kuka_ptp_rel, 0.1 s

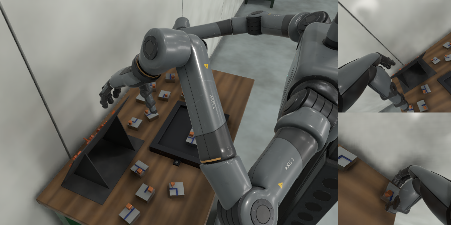R joints 53 51 -60 62 59 -42 30, 750 -348 33, 1 0 -100, 100 0 1, 56, tips 17 10 124, 27 83 125, 6 82 124, -13 40 67. L joints 21 75 16 126 75 -99 37, 492 353 376, 0 0 -100, -100 0 0, 96, tips 17 13 122, 29 -106 123, 6 -107 125, -18 -107 121. Torso joints 688. Base. Camera 194 770 836, 30 -65 -70, -91 -41 -1

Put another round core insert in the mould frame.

R: PTP_REL {A1 0.03, A2 -0.19, A3 -0.04, A4 -0.30, A5 0.05, A6 0.10, A7 -0.12}
R: GRIP(57.4)
L: PTP_REL {A1 0.08, A2 0.03, A3 -0.14, A4 -0.06, A5 -0.02, A6 0.05, A7 0.01}
